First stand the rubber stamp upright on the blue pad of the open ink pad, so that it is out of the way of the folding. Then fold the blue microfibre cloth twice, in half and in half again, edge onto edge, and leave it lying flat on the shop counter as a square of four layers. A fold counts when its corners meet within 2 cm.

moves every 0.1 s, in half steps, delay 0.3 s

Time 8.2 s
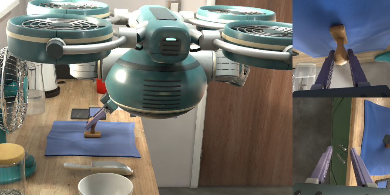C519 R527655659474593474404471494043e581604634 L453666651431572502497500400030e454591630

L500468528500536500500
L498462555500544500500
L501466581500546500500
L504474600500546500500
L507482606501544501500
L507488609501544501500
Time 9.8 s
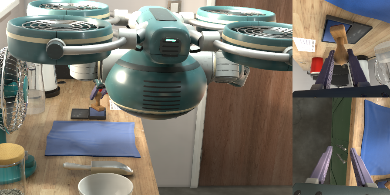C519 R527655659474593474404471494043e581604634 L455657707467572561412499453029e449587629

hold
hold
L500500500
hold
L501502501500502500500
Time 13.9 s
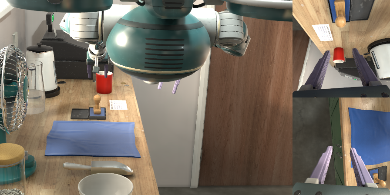C519 R522634658475593473403478514043e575579634 L456637713492579560402506480053e446567628

R451550496483544483500 L461526395480446497500
R451550496487544482500 L455532389484444499500
R453550496493544482500 L451538388487446499500
R456548493496544482500 L447544389490448499496e458512480
R459546493501546484500 L445550394493448499500e453524473
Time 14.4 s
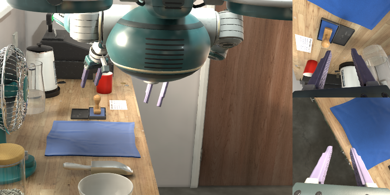C519 R510647657478592467416499554043e559583635 L447642689471588537423502436047e439561626

R459546496507548484500 L443554396494448497500e458526472
R465544493510546484500 L447556406497450497500
R466540494514546486500 L447556418500450497500
R475538494516548487500 L454556430500450497500
R477532494516550490500 L459550445501450499500
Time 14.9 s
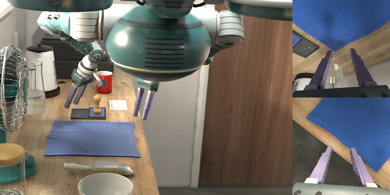C519 R499659655480595477446508583043e549587631 L433655662461591516460499408043e428566619

R484530496514550492500 L470544462501450501500
R490526496510548493500 L479536473500452506500
R496514499504532496500 L490520487500468506500
hold
L501500501
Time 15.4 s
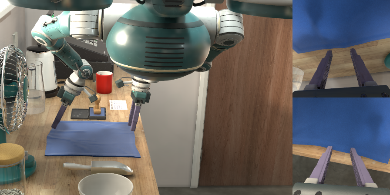C519 R494668653484599496483501599043e549591628 L424667649458591500501500400043e425573616

R501500501
hold
R500504500 L500502500500500503500
R500520500500502500500 L497518500499500513500
R501536499500504500500 L499536499497500525500
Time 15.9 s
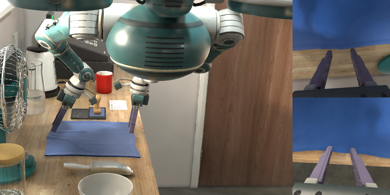C519 R493669653485599499493500600043e548592627 L423668648456590495511500401043e428576617

R501538499e486516486 L501538499497500525500
R503528500501502499460 L501526499498500518460
R499516501500502500460 L499514501500500508460
R499506501501500501460 L500506500500500503490
L500504500500500500490
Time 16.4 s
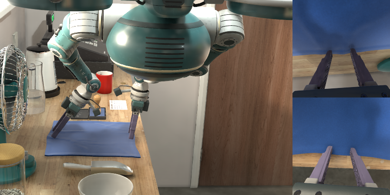C519 R494675653485599499495500600043e545594625 L423675647443582494511500401043e437583619

R501502499500500500490 L501504499500500500490
R503502500500500500490 L501504499501500499490
R503502500500500500490 L501504499501502499490
R503502500500500500490 L501504499499502499490
R503502500499500499490 L501504499499500499491
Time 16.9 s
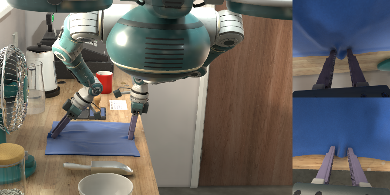C519 R493676654485599499495500600029e544595625 L423676648441580493511500401028e441586619

R503502500501500499490 L501504499501500499492
R501502499501500499490 L501504499501500499500
R503502497500500500490
R501502499500500500490
hold
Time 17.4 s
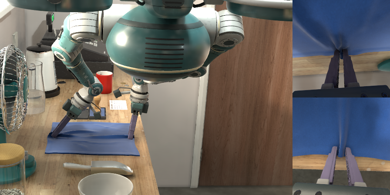C519 R493676654485599500495499600019e544595625 L423676648441580494511501401008e440586619

R503502500499500499493
R504502499499500499495
R504502499500500500495
R504502499500500500495
hold
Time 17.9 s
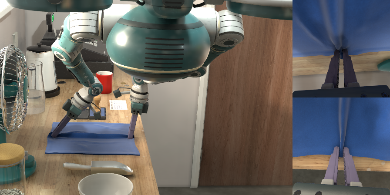C519 R493676654485599499495500600010e544595625 L423676648441580494511501401008e440586619

hold
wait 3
R497488506506496503500 L500490494499496499500
R491472514510492510500 L497474489499492499500
R483458525515486516500 L493458487501486501495
R477450531521480518500 L493450484503480503500
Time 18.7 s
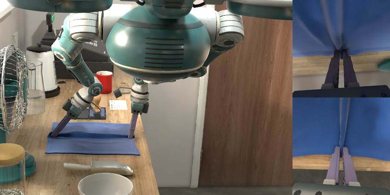C519 R493676654484599499495500600006e545595625 L423676648441580494511501401008e440586619

R474448537524478518500 L492450480503476503500
R472450539523476517500 L489452480504476504500
R467454541523476514500 L489454480506476506500
R467456541524476516500 L489456477506476506500
R464460541525476514500 L490460476506474506500
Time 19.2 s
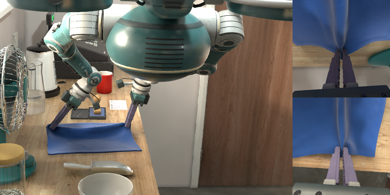C519 R489666660471595511482483597006e553593628 L421665644441580487525502403004e433578619

R460460539525476511500 L490462476507474507500
R457462537527476510500 L492464477506476509500
R456464535528476511500 L492464477506476509500
R455464534530478510500 L493466476507474507500
R452464531530478510500 L492466477507476507500
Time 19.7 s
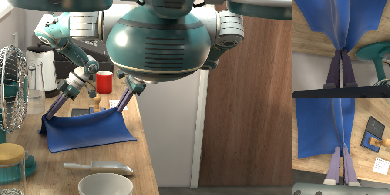C519 R478653672455586524464458583006e553589631 L418653637441578478546511412004e426571617

R450466529530480510500 L493466479507476510500
R450468527530482510500 L493468479506476511500
R450468524532482510500 L494470480504476510500
R452470522532484510490 L496472482503478508500
R455474520532486513500 L499474484503480508500
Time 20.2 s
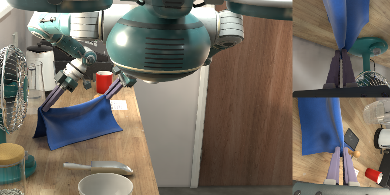C519 R467645679443575534455437563006e548587631 L417645632441576471562519424004e422567615

R460478517528490514500 L499478487501482507500
R477488508517494509500 L500488492500488506500
hold
R501500501501500501500
hold
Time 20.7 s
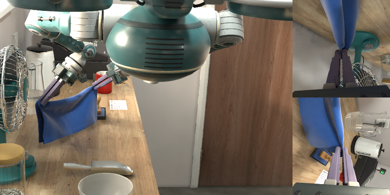C519 R455637685431557544455418536004e541587629 L416638628442572463573526437004e421565614

hold
hold
hold
hold
hold
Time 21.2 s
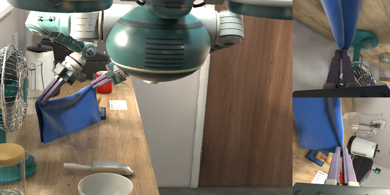C519 R454637685429555545456417533004e541587629 L416637627441571461574527438004e421565614

hold
hold
hold
hold
hold
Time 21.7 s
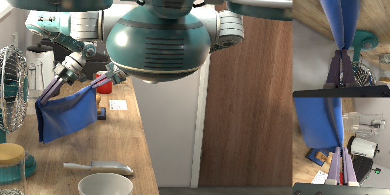C519 R454637685429555545456417533004e541587629 L416637627441571461574527438004e421565614

hold
hold
hold
hold
hold
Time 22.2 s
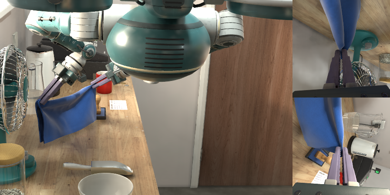C519 R454637685429555545456417533004e541587629 L416637627441571461574527438004e421565614

hold
hold
hold
hold
hold
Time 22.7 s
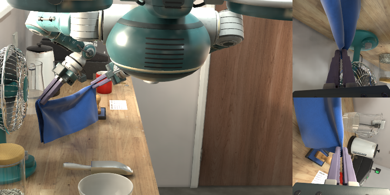C519 R454637685429555545456417533004e541587629 L416637627441571461574527438004e421565614

hold
hold
hold
hold
R517510494499498496500 L521510490500496497500
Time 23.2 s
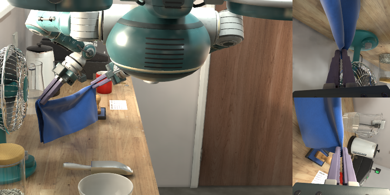C519 R454637685429555545456417533004e541587629 L416637627441571461574527438004e421565614

R535522487496494490500 L544522482503494494500
R547532482493492487500 L561532473504494493500
R548534480492492489500 L565536472503492492500
R551538480490492487500 L567538471503492492500
R552540479492490486500 L567538471503492492500
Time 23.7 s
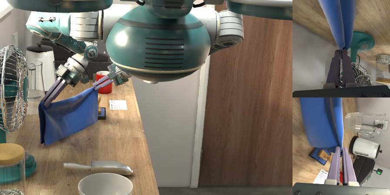C519 R458639684431558543453419534004e544588630 L420639625443572461575526440004e422566615

R548542480492490486500 L565542472503492492500
R547548482492492489500 L561548473501492493500
R545554483492492489500 L557554475501492493500
R544556485492492489500 L554556475501492493500
R544558485492492489500 L552556476504494493500
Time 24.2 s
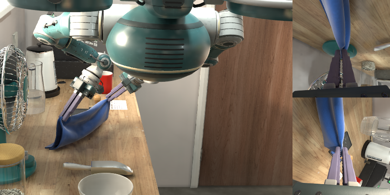C519 R471649679435569533441427535004e554588632 L437649618451577460580523445004e427573617

R541556485492492489500 L552556476504494493500
R541554485492492489500 L554556475501492493500
R542552486492492489500 L555552476501492493500
R542542486493492490500 L555540476503494492500
R540528486493492490500 L551526478503494492500
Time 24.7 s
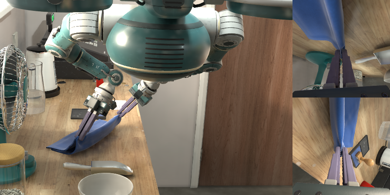C519 R483664675440576523432436536004e556592629 L452664611457580458584519450004e436584618

R535516487493494490500 L544514482501494493500
R527506490496496493500 L533506487
R514502494499498496500 L518502493
hold
L500500500499498499500
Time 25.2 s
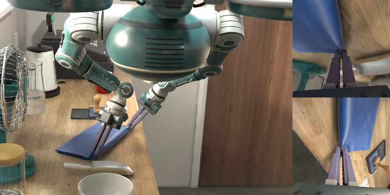C519 R493673671445583513425444536004e557595628 L465673605464583458588515455004e444591617

hold
hold
R500498500500500500520 L500498500500500500520
R500496500
L500498500
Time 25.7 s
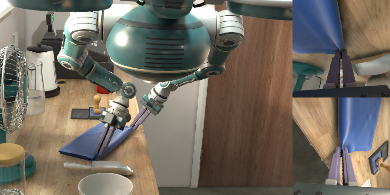C519 R495674670446583512424446535004e559594628 L468674605465583457589514456004e445592617

hold
hold
hold
hold
hold
